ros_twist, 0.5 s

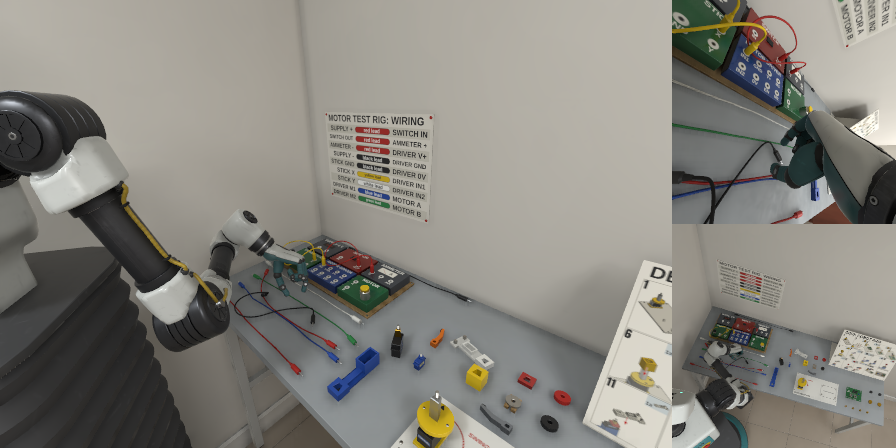R 282 -445 71, -36 -7 -93, 21 -98 -1, 18, tips 15 24 124, 15 70 126, 6 43 74, -10 40 66, -22 39 60. Base. Camera -459 -511 580, 91 -7 -41, -11 -99 -7

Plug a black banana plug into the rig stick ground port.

twist: {linear: {x: -0.081, y: -0.067, z: -0.030}, angular: {x: -0.06, y: 0.32, z: -0.18}}
gripper: {position: 0.018}
thumb: {thumb_x: 0.000, thumb_y: 0.000, thumb_z: 0.000}
index: {index_x: 0.000, index_y: 0.000, index_z: 0.000}
middle: {middle_x: 0.000, middle_y: 0.000, middle_z: 0.000}
ring: {ring_x: 0.000, ring_y: 0.000, ring_z: 0.000}
little: {little_x: 0.000, little_y: 0.000, little_z: 0.000}
cmd_vel: {linear: {x: 0.000, y: 0.000}, angular: {z: 0.000}}
